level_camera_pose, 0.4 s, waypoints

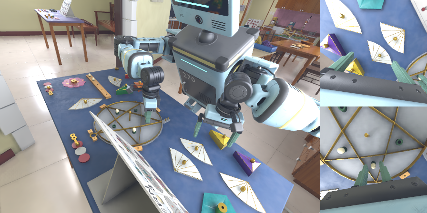R 4 465 551, 0 100 0, -17 0 99, 32. L 242 388 382, 0 100 0, -96 0 27, 110. Base. Camera 495, 8 58 81, 99 -14 0
R501616388500600500483500599032 L561597346500600500404500527110 B500500500

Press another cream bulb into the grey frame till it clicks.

R493606395500600500485500599032
